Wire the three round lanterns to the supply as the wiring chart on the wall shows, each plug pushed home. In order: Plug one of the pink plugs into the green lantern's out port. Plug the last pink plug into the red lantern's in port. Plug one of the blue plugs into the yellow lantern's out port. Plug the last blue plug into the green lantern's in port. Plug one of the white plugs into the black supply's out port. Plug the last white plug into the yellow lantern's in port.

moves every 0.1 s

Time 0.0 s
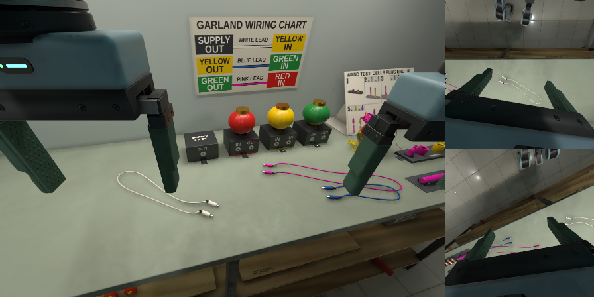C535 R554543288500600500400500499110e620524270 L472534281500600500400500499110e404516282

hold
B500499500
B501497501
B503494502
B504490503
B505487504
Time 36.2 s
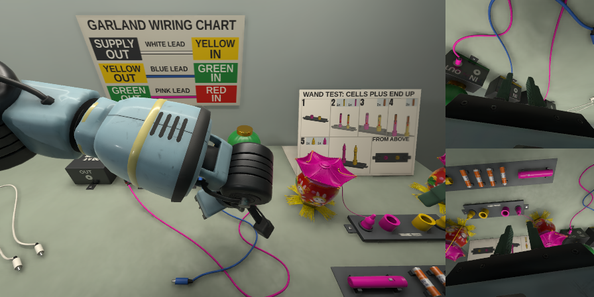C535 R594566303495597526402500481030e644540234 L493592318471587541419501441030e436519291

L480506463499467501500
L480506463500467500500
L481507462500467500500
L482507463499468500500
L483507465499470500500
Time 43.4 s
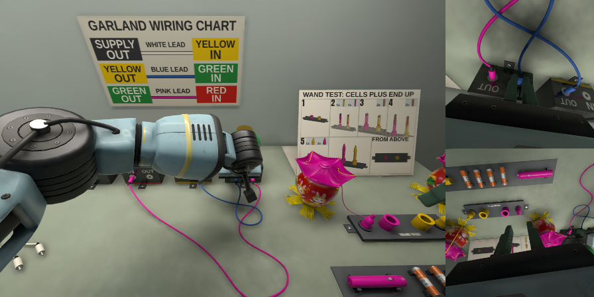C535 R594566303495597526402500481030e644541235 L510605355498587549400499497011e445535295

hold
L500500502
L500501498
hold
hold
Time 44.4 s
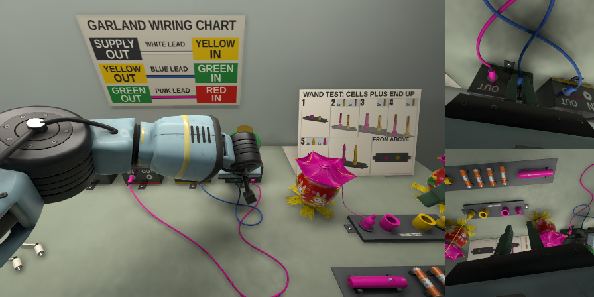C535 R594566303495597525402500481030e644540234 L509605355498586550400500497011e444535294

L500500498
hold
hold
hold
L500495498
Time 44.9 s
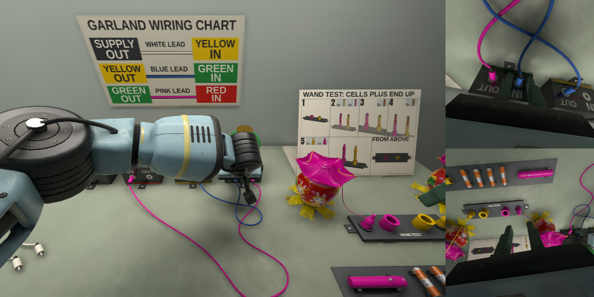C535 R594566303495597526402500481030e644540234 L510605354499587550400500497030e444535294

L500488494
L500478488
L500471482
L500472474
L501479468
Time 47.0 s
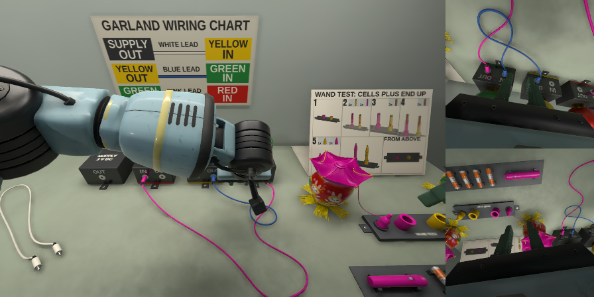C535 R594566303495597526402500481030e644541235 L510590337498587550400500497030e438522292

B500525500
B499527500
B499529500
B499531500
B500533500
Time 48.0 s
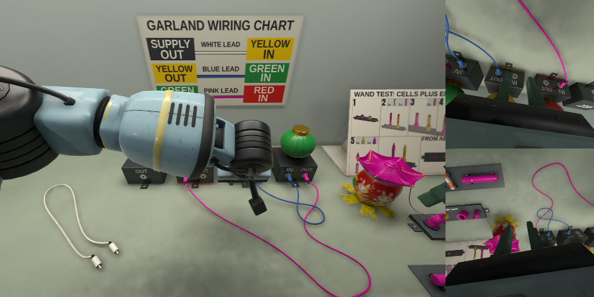C535 R594566303495597526402500481030e644541235 L510590337499587550400500497030e438522292

B499539500
B500540500
B500540500
B499540500
B499539500
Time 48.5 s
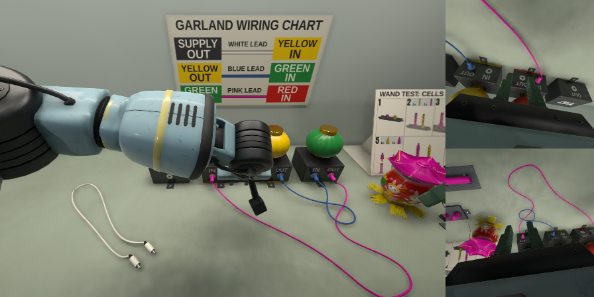C535 R594566303495597525402500481030e644540234 L510590337499587550400500497030e438522292

B499539500
B499539500
B499539500
B500539500
B500538500
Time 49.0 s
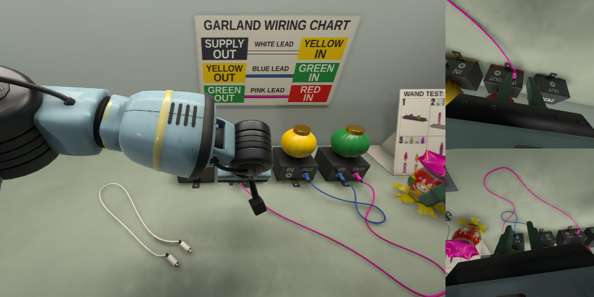C535 R594566303495597526402500481030e644541235 L510590337499587550400500497030e438522292

B499536500
B499535500
B499534500
B500533500
B500531500
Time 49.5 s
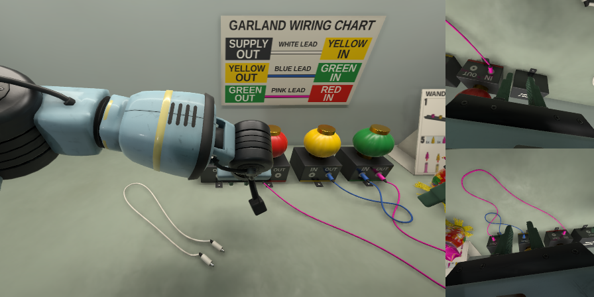C535 R594566303495597526402500481030e644541235 L510590337499587550400500497030e438522292

B499529500
B499527500
B500525500
B500524500
B499521500
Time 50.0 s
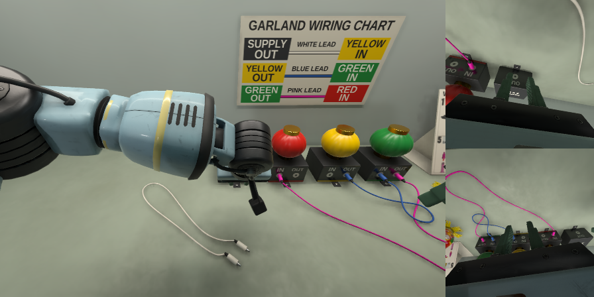C535 R594566303495597526402500481030e644540234 L510590337499587550400500497030e438522292

B499519500
B500517500
B500514500
B500511500
B500509500
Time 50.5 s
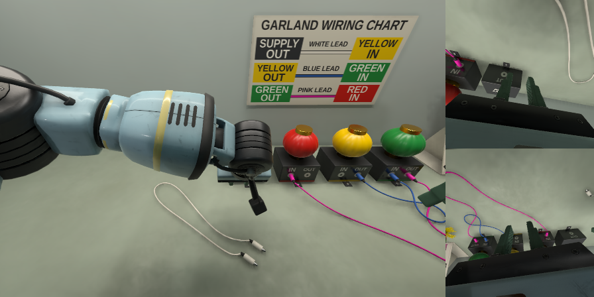C535 R594566303495597525402500481030e644540234 L510590337499587550400500497030e439522292

B500507500
B500504500
L500500500
hold
hold
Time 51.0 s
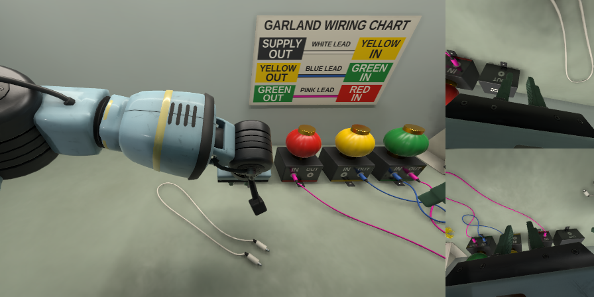C535 R594566303495597526402500481030e644540234 L510590337499587550400500497030e438522292

hold
hold
R495502501501505500500 L492498497
R490505501501511500500 L482496494499501500500
R480509502502519500500 L466492490497502500500
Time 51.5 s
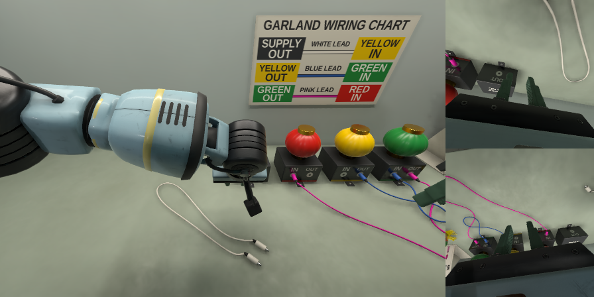C535 R592567303497596527401500489030e643540236 L506589335499587549400500498030e434521291

R472513504503526500500 L454488485496502500500
R468514504503530499500 L447487483496502500500
R467514504503533499500 L445487482496503500500
R466515503504534499500e477492545 L443488480496503500500e443492476
R466517503504534499500 L442488479496503500500e442493470
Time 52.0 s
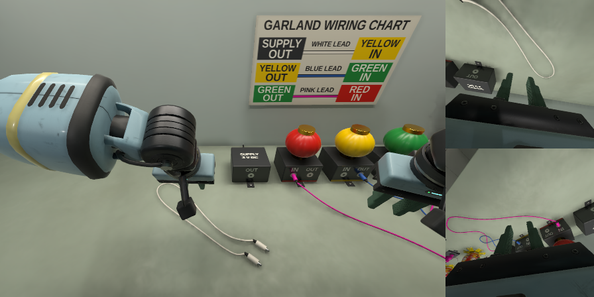C535 R575575305515595529410500544030e635538255 L479582326501590544400500503030e405517283

R467516503503534498500e466491547 L442488479495503500500
R467517503502534498500e461483544 L442488481495503501500
R467516502502534498500e457472538 L442487481495503501500
R467515500502534497500e453468534 L442485480496502501500e451516458
R467514500502534497500e449469529 L443485480496502501500e454523457
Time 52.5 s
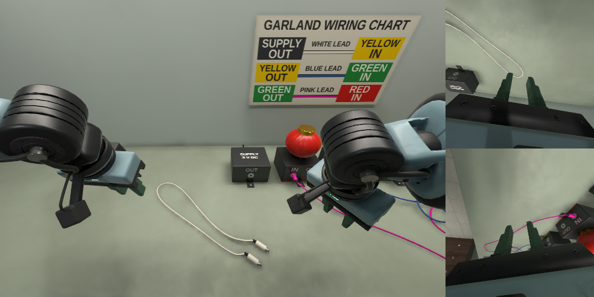C535 R559583306533592519449501586030e613527278 L450576316503593537400500508030e376520261

R466514501502534497500e448478526 L442488481495503501500e461525456
R465514500501534497500e450493525 L442487481495503501500e467526455
R465516498500534497500e452499521 L443487481496503501500
R466517498500534497500e452499517 L445489482496503501500
R465516499500533496500e457504514 L449489484496502501500
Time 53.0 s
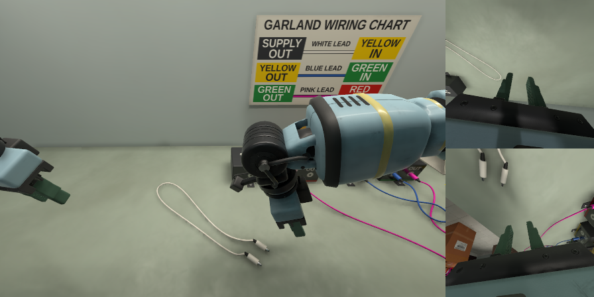C535 R539592305545589492517500599030e585521290 L417568304505596529401500514030e359533237

R465515498499531497500 L461492488497501501500
R469513498499528498500 L475495493498501501500
R477510499499522499500 L488497497
R485507500499514499500
R493503500500507500500
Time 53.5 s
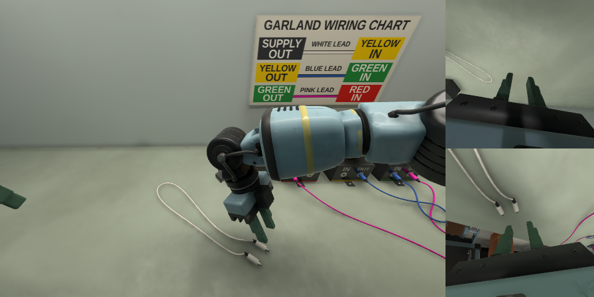C535 R524598305540586470559500581030e571528294 L405566300504596526401500516030e356537229

R498501500 L500500500
R500500500
hold
R500501500
R500505501
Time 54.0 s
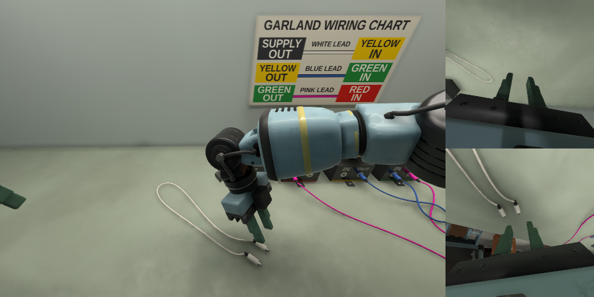C535 R523599305539587470561500580030e570528294 L405566300504596526401500516030e356537229

R499511501
R499518501500499499500
R499522501
R499522501
R500519500
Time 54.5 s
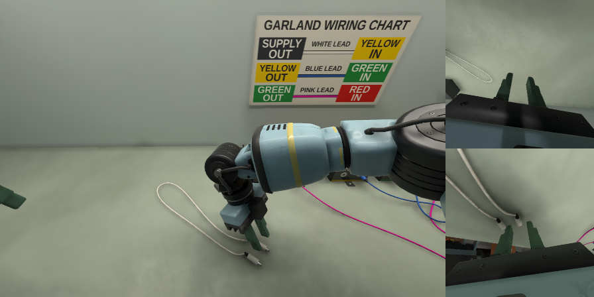C535 R523609305541586470560500580030e568534296 L405566300504596526401500516030e356537229

R501514500
R500509500
R500504500
R500502500
hold
R500500500500500500470
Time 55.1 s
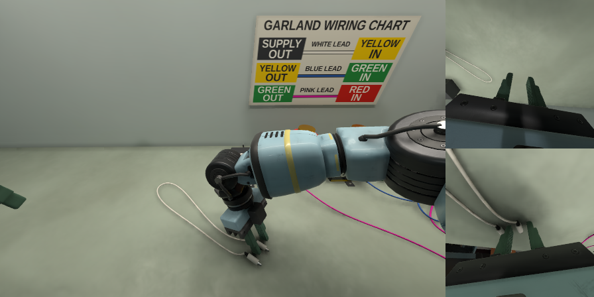C535 R523612305540586470560500580030e568536296 L405566300504596526401500516030e356537229

hold
hold
hold
hold
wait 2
R500494502
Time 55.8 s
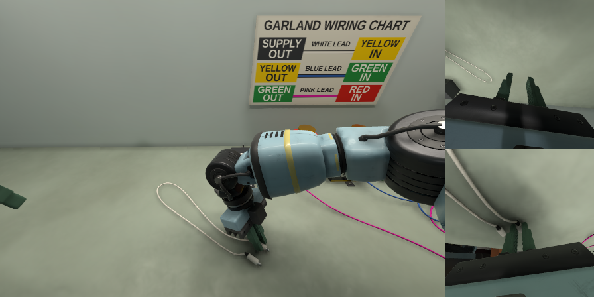C535 R523612305540586470560500580011e568536296 L405566300504596526401500516030e356537229

R501486504
R501476506e501484497
R501470506
R500473505
R500480503
